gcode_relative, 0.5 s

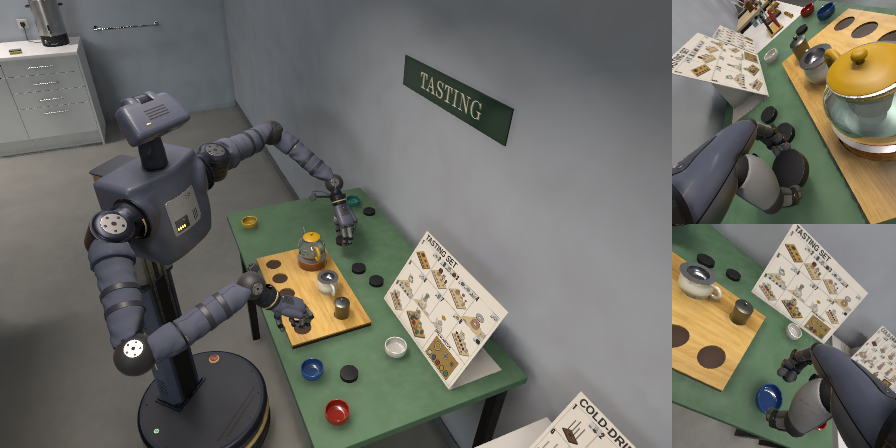R 503 -66 174, 0 0 -100, 77 64 0, 44, tips 15 17 124, 24 76 125, 6 76 125, -10 40 66, -21 39 59. L 426 501 86, 0 0 -100, -76 65 0, 48, tips 15 -15 124, 24 -78 126, 6 -79 126, -10 -42 56, -22 -42 51. Base. Camera 994 -901 1186, -32 76 -56, 92 39 0

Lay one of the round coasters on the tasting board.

T2 G91 G1 X-17.5 Y-47.2 Z93.5 A0.0 B0.0 C0.0 S33.7
